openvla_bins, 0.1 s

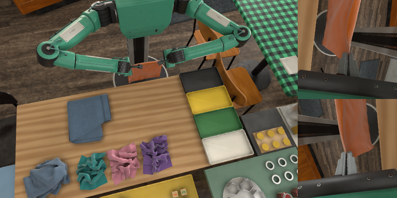R -124 -213 1328, 10 -17 98, 19 97 15, 3. L 85 -259 1355, -40 -7 91, -19 -97 -16, 3. Base. Camera 1293, 3 -41 -91

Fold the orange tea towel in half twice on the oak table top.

129 137 129 128 128 128 7 129 137 129 128 128 128 8 128 128 128
